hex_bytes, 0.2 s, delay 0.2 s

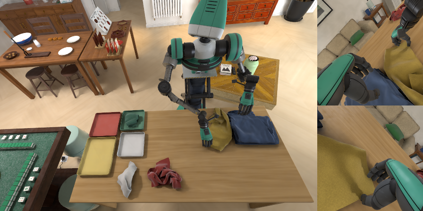R 256 1091 489, 0 100 0, 23 0 -97, 43, tips 15 18 124, 21 76 125, 4 76 125, -13 77 121, -28 79 110. L 482 913 628, -5 99 -14, 35 14 93, 44, tips 15 -17 124, 21 -77 125, 4 -76 125, -13 -77 121, -28 -78 109. Base. Camera 1108, -7 79 61, 100 9 0

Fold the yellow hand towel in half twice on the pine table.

800800800800800800A558008008008008008008008008008008008008008008008008008008008008008A8800800800800800800800800800800800800800800800800800800
